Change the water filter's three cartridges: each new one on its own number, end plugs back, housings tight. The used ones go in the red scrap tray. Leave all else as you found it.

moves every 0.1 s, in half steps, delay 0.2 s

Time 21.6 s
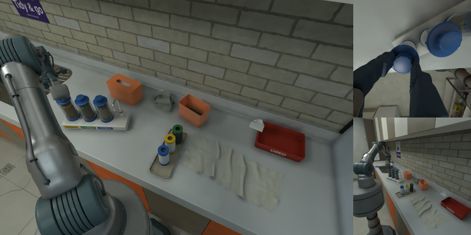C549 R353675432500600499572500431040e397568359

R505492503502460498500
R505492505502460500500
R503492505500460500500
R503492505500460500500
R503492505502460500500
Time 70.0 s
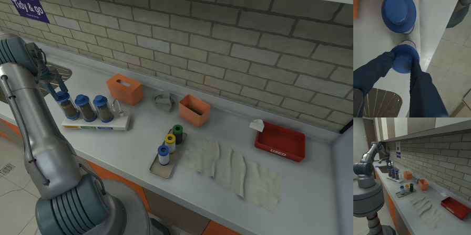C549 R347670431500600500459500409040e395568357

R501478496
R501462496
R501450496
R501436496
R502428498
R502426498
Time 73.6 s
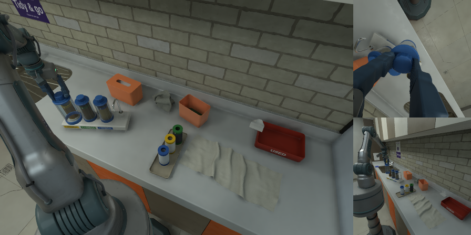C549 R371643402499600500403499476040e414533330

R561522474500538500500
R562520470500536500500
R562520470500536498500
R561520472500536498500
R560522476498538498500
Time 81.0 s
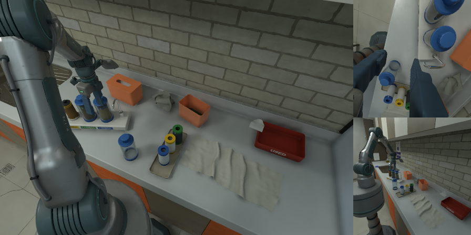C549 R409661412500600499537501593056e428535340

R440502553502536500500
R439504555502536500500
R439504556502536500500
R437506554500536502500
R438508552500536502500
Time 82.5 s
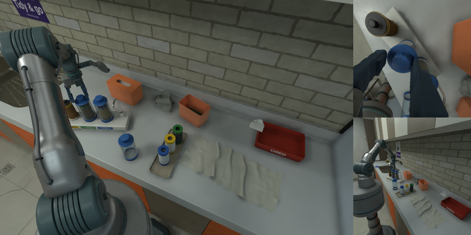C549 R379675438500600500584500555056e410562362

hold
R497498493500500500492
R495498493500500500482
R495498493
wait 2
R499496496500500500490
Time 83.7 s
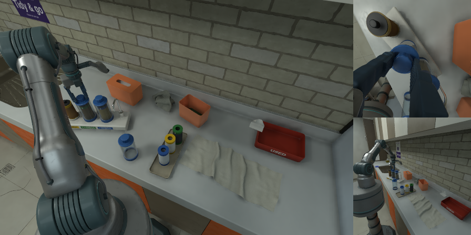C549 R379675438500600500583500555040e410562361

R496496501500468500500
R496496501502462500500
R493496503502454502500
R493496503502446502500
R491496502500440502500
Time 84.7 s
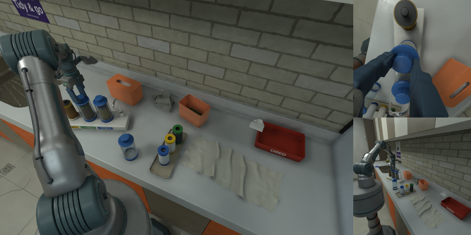C549 R376675440501600500522500598040e408565363

R489498494500438502500
R491498494500438502500
R491498492500438502500
R492496490500438502500
R492496490500440500500
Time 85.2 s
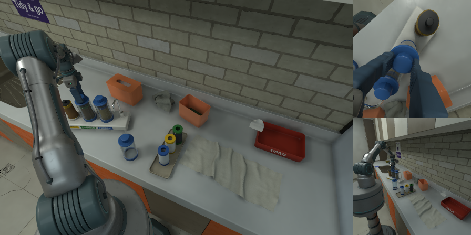C549 R373675440500600500468500595040e407565362

R492496488500440500500
R494496489500438500500
R495496487500438500500
R497496487498438500500
R497498485498440500500
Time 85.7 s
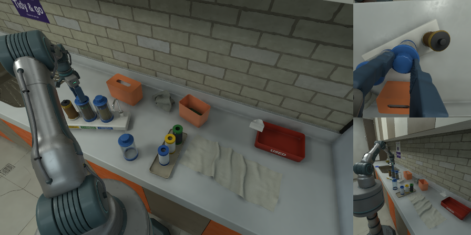C549 R370675438500600501423500564040e406565362

R499498485498440500500
R499496485498438500500
R501496486498438500500
R501496484498438500500
R503496484498438500500
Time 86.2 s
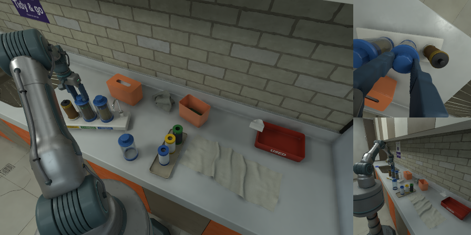C549 R369675436500600501401500515040e405563360

R505496485498438500500
R505496485498440500500
R507496485500440500500
R507496487500438500500
R509496488498438500500
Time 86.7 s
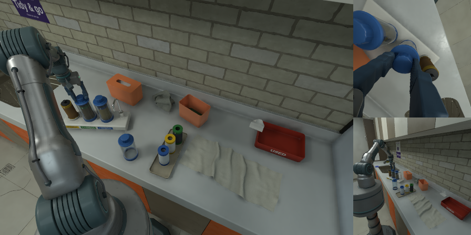C549 R369675433500600500407500462040e406561359

R511496488498440498500
R511496488498440498500
R512496490500438498500
R512496490500438498500
R514496493500438498500
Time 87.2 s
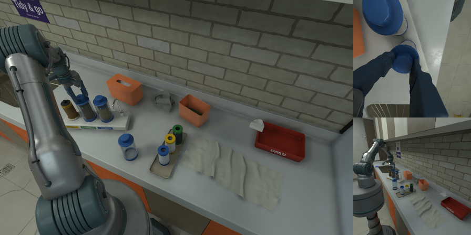C549 R371675431499600500441500420040e406559358

R514496493500440498500
R513496495500440498500
R515496497500440498500
R515496497500438498500
R515496499500438498500
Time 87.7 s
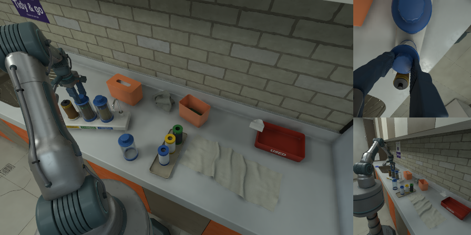C549 R374675430499600500491500400040e408558357

R513498499500440498500
R512496501500440498500
R512496503500438498500
R512496503500438498500
R511496504502438498500
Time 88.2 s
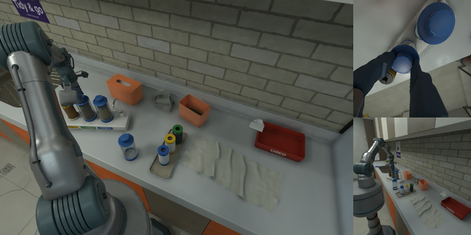C549 R376675430499600499544500410040e409558357

R509496504502440498500
R509496506502440498500
R509496508502438500500
R507496508502438500500
R504496509502438500500
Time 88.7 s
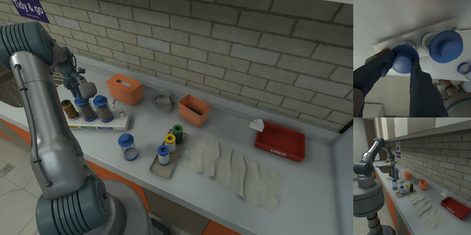C549 R378675432500600499584500446040e410558358

R504496509502440500500
R503496507502446500500
R503496507502452500500
R503496505502460500500
R501496504502466500500
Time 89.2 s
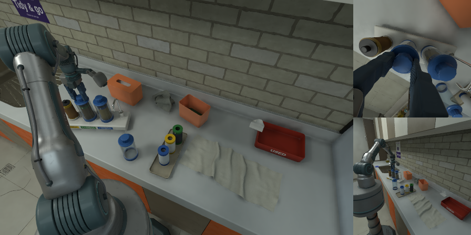C549 R379675435500600499600500495040e410560360

R502496502502476500500
R502496500502482500500
hold
hold
hold
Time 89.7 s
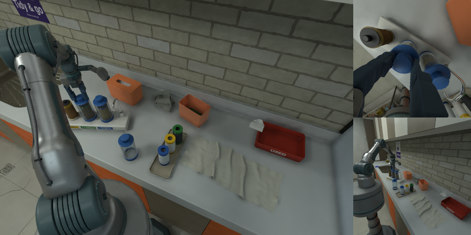C549 R379675436500600499598500519040e410561360

R500496498500500500515
R501496496500500500505
hold
hold
R499498496
hold
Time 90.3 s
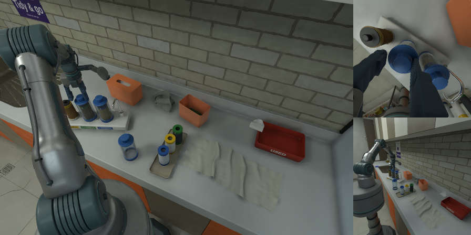C549 R380675436500600499598500520049e410560360

R501498496500500500510
hold
hold
hold
R503496497
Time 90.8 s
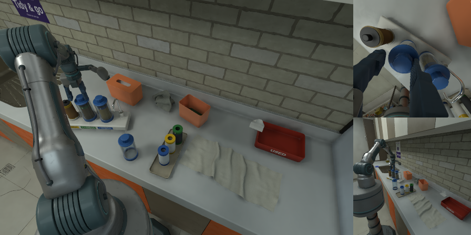C549 R379675436501600499598500520055e410561360

R505496497
R508496500
R508496500
R507498497502506500500
R506498493502514500500
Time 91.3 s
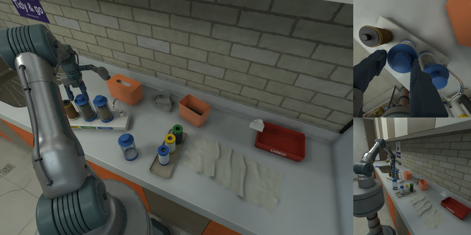C549 R380675436501600499598500520056e411560360

R502496490500524500500
R501494488500534500500
R499496485500546500500
R499496484500556500500
R498496481500568500500
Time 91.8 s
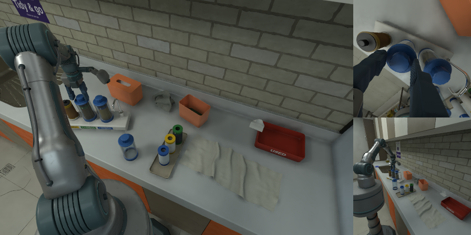C549 R381675435500600500600500501056e411559360

R496496481500576500500
R494498480500580500500
R490498481500582500500
R487498483500584500500
R487496483500584500500
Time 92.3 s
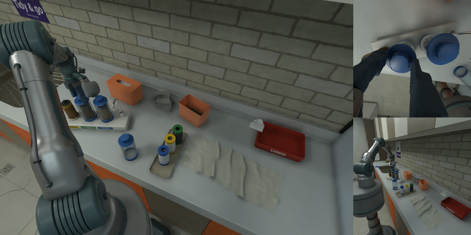C549 R380675431500600500581500442056e411557358

R487496485500582502500
R484496488500582502500
R481498492500582500500
R478498495500582500500
R480498498500582500500
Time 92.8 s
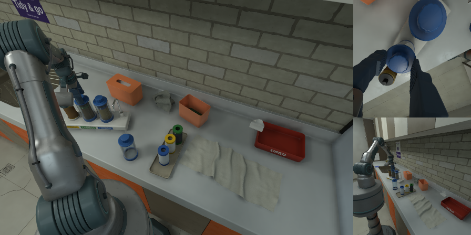C549 R376674428500600500521500402056e409556356

R484498501500584502500
R485498503500584502500
R485498505500582502500
R484498507500582500500
R486496509502582500500
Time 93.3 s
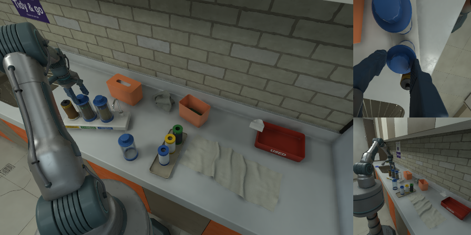C549 R371675429500600500450500413056e407558357

R489496512502582500500
R491496514502582500500
R495498515500582500500
R497496516500582500500
R501496515502584500500
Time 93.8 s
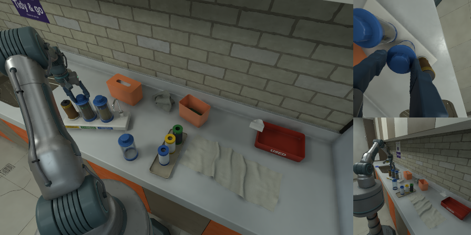C549 R368675433500600500405500468056e405561358

R503496517502584500500
R505498515502582500500
R507496516502582500500
R509496514502582500500
R512496513502582500500
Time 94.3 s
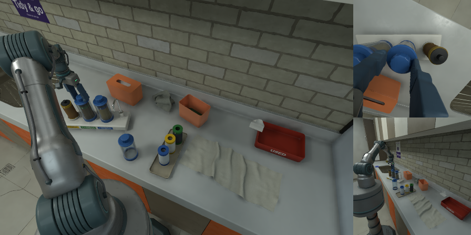C549 R368675437500600500408500539056e405565361

R516500510500582500500
R516498510500582500500
R519496506500582500500
R520494502502582498500
R521496498502584498500
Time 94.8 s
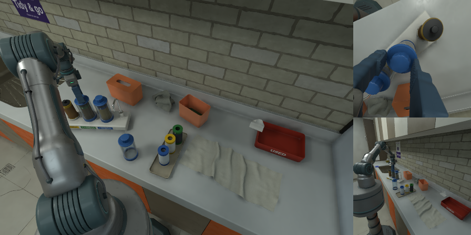C549 R372675441500600500458500591056e406567363

R519496496500584500500
R520496494500582500500
R520496492500582500500
R518496492500578498500
R515498489500574500500
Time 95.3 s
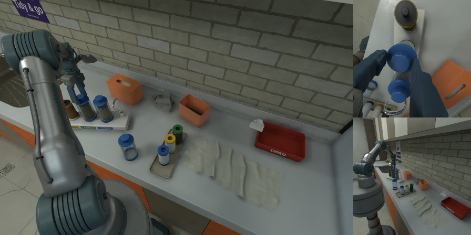C549 R377675441500600500529500596056e409565363

R511498488500564500500
R511498488500552500500
R508496490500540498500
R506496489500530498500
R500496490500520500503
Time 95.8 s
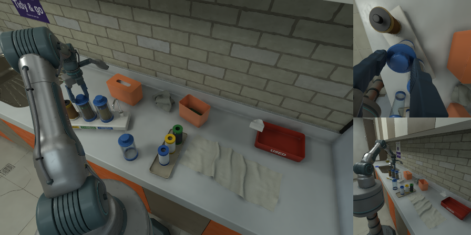C549 R380675439500600500576500565056e411563362

R498498489500508500503
R496498491500502500494
R495496493
R495496495500500500487
hold
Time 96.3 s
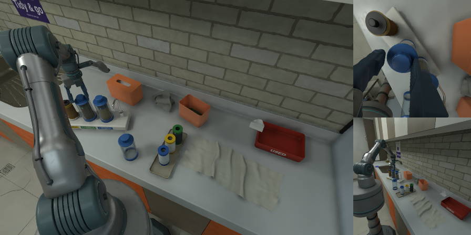C549 R379675438500600500584500555059e410562361

hold
hold
R501496496500500500492
hold
hold
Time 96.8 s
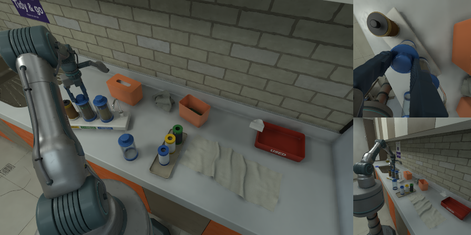C549 R379675438500600500584500555046e410562361

R500496498
R500496498500500500490
R500496498500500500490
R500496498500500500490
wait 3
R500496498500494500500
R498496500500486500500
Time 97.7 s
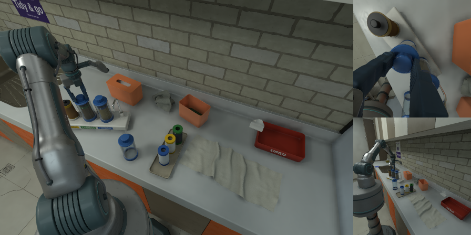C549 R379675437501600500584500555040e410562361

R498496500500478500500
R498496502500472500500
R496496501500464502500
R493496503500456502500
R493496503500448502500
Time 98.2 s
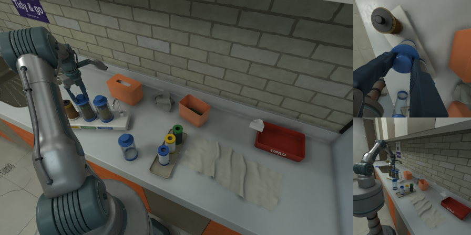C549 R378675438501600500573500568040e410562361

R491496502500442502500
R490496500500440502500
R490496500500438502500
R490496498500438502500
R491496496500438502500
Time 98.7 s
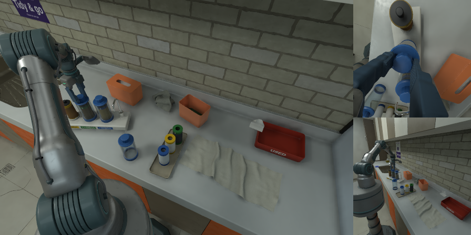C549 R376675440501600500533500594040e409564362

R491496496500440502500
R489498494500440502500
R489498494500438502500
R490498492500438502500
R492498490500438502500
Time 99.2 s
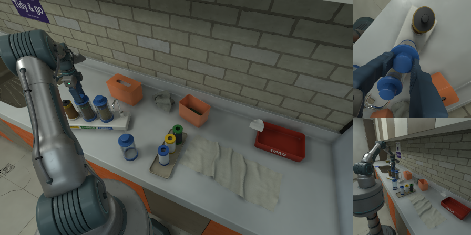C549 R374675440501600501479500598040e407565362

R492498490498438502500
R492496488498438500500
R493496486498440500500
R493496486498440500500
R495496485498438500500
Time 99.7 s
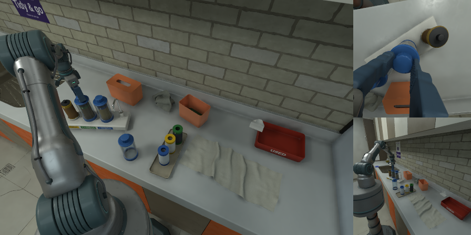C549 R371675439500600501431500572040e406565362

R495496485498438500500
R497498483498440500500
R497498483498440500500
R500498482498438500500
R502498482498438500500
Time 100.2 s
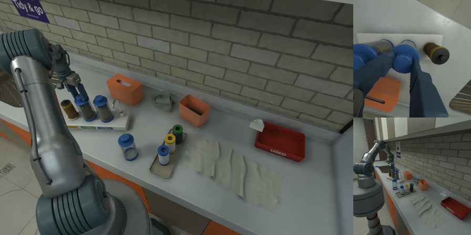C549 R369675437500600501404500526040e406563360

R502498482498438500500
R504496482498440500500
R505496485498440500500
R507496485498440500500
R509496486498438500500
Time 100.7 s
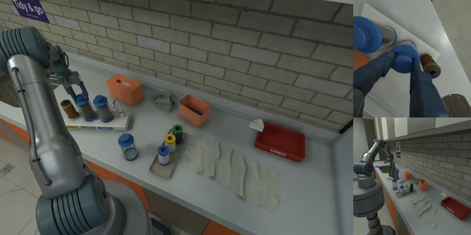C549 R369674434499600501404500472040e406561359

R509496486498438498500
R511496486500440498500
R511496488500440498500
R513496488500440498500
R512496490500438498500
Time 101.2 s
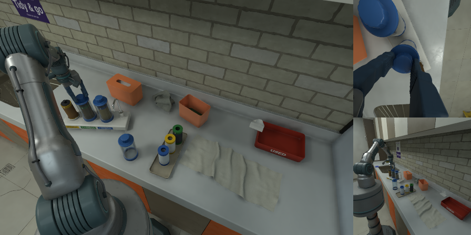C549 R371674431499600500432500426040e406559358

R514496491500438498500
R514496493500440498500
R514496493500440498500
R515496495500440498500
R515496497500438498500
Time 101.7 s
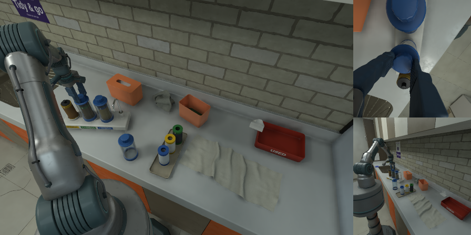C549 R373674430499600500480500402040e408558357

R516496499500438498500
R516496499500438498500
R514496501500440498500
R514494503502440498500
R514496503502440498500
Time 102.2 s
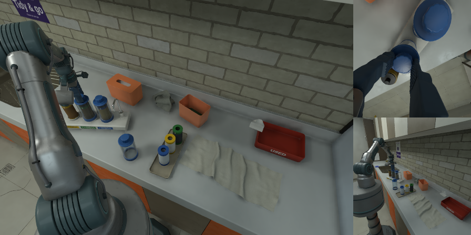C549 R376674430499600499535500406040e409557357

R513496505502438498500
R511496506502438498500
R511496506502440498500
R509496508502440498500
R509496508502440498500
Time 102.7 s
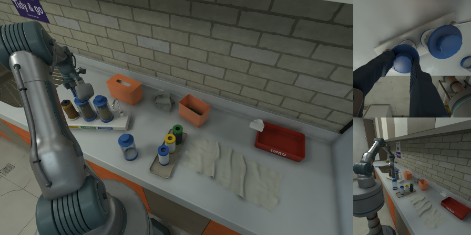C549 R378674432499600499578500438040e410558358

R506496509502438498500
R506496509502440500500
R505496507502444500500
R503496507502452500500
R501496504502460500500
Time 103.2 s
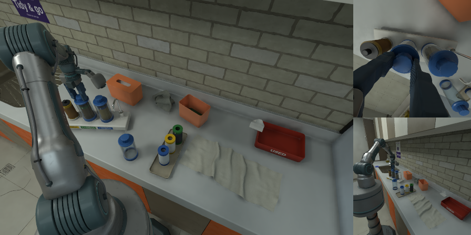C549 R379674434500600499599500487040e410559359

R502496502502468500500
R500496502502476500500
R500496500502482500500
R500496500502490500500
hold
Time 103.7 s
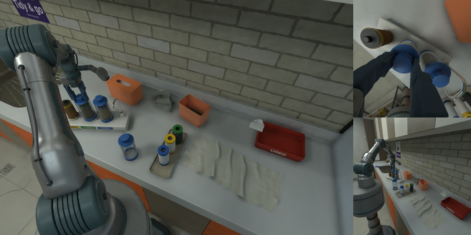C549 R379674435501600499599500517040e410560360

hold
R500496498502500500514
R500496498502500500506
hold
hold
R501496496500500500509
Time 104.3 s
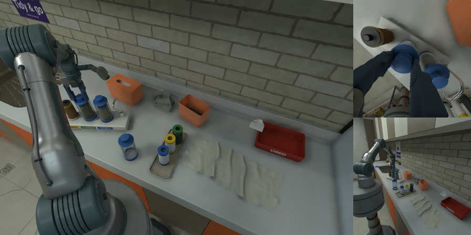C549 R379674436501600500598500520057e410560360

hold
R503498497
hold
hold
R503496497
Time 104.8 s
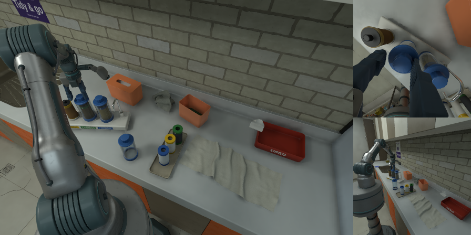C549 R379674436501600500598500520056e410560360

R507496497
R509496498
R509496498500502500500
R505496495500508500500
R504496493500518500500
